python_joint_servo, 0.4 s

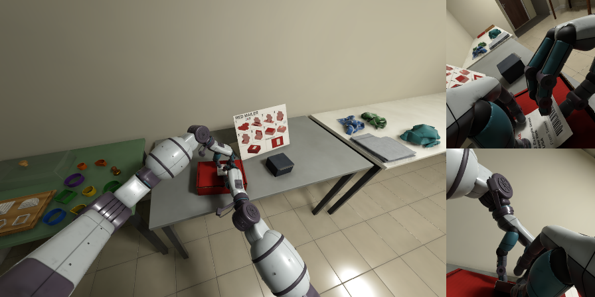R joints 11 17 -31 115 131 30 -104, 637 -17 907, 75 29 -60, 65 -12 75, 16, tips 21 39 153, 30 75 155, 6 76 155. L joints 59 23 -47 84 69 -72 -39, 719 -5 885, 0 0 -100, -22 98 -1, 28, tips 22 -36 152, 30 -84 154, 6 -84 154. Torso joints 534. Base. Head 0 42. Camera 153 -1 1518, 74 0 -67, 0 -100 0
right.servo_j([0.200, 0.296, -0.534, 2.001, 2.279, 0.520, -1.807])
right.gripper.move(0.016)
right.move_thumb(0.021, 0.039, 0.153)
right.move_index(0.030, 0.075, 0.155)
right.move_middle(0.006, 0.076, 0.155)
left.servo_j([1.026, 0.406, -0.825, 1.470, 1.200, -1.251, -0.677])
left.gripper.move(0.028)
left.move_thumb(0.022, -0.036, 0.152)
left.move_index(0.030, -0.084, 0.154)
left.move_middle(0.006, -0.084, 0.154)
torso.move(0.534)
base.move(0.000, 0.000, 0.000)
head.move(-0.002, 0.735)

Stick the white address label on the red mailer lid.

right.servo_j([0.269, 0.361, -0.593, 2.041, 2.503, 0.672, -1.917])
right.gripper.move(0.017)
right.move_thumb(0.020, 0.038, 0.154)
left.servo_j([1.023, 0.405, -0.826, 1.461, 1.200, -1.246, -0.686])
left.gripper.move(0.034)
left.move_thumb(0.021, -0.031, 0.153)
left.move_index(0.030, -0.085, 0.154)
left.move_middle(0.006, -0.085, 0.155)
